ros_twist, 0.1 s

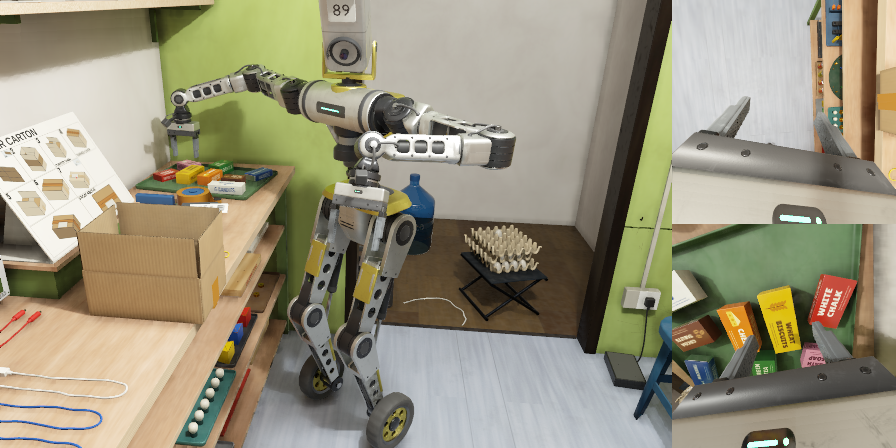R 198 -709 109, 0 0 -100, 52 -85 0, 76. L 408 397 180, 38 17 -91, 42 -91 1, 90. Base. Camera 1191 1170 675, -64 -67 -38, -73 68 1

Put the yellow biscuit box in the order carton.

right_twist: {linear: {x: -0.001, y: 0.004, z: -0.026}, angular: {x: 0.00, y: -0.04, z: 0.00}}
right_gripper: {position: 0.076}
left_twist: {linear: {x: 0.000, y: 0.000, z: 0.000}, angular: {x: 0.00, y: 0.00, z: 0.00}}
left_gripper: {position: 0.090}
cmd_vel: {linear: {x: 0.000, y: 0.000}, angular: {z: 0.00}}
